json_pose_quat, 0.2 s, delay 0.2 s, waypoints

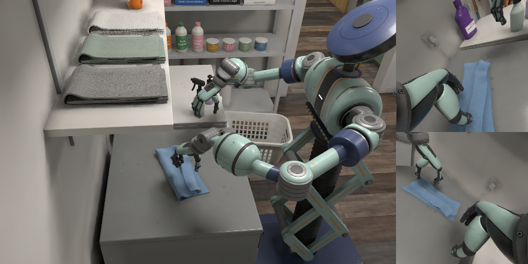R 535 -156 157, -2 -1 -100, 96 26 -2, 60, tips 15 9 124, 21 84 125, 4 84 125, -12 85 121. L 634 98 95, -5 1 -100, -76 65 4, 56, tips 15 -11 124, 21 -83 125, 4 -83 125, -13 -83 121. Camera 721 1072 1036, -9 -78 -62, -99 10 2
{"right": {"position": [0.535, -0.156, 0.157], "rotation": [0.007, -0.606, -0.795, 0.010], "gripper": 0.060, "thumb": [0.015, 0.009, 0.124], "index": [0.021, 0.084, 0.125], "middle": [0.004, 0.084, 0.125], "ring": [-0.012, 0.085, 0.121]}, "left": {"position": [0.634, 0.098, 0.095], "rotation": [0.020, 0.417, -0.909, -0.016], "gripper": 0.056, "thumb": [0.015, -0.011, 0.124], "index": [0.021, -0.083, 0.125], "middle": [0.004, -0.083, 0.125], "ring": [-0.013, -0.083, 0.121]}}

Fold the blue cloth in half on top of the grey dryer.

{"right": {"position": [0.522, -0.163, 0.160], "rotation": [-0.002, -0.606, -0.795, -0.001], "thumb": [0.015, 0.009, 0.125], "index": [0.021, 0.085, 0.126], "middle": [0.004, 0.085, 0.126]}, "left": {"position": [0.639, 0.094, 0.090], "rotation": [0.006, 0.349, -0.937, -0.007], "gripper": 0.058, "thumb": [0.015, -0.010, 0.125], "ring": [-0.012, -0.083, 0.121]}}
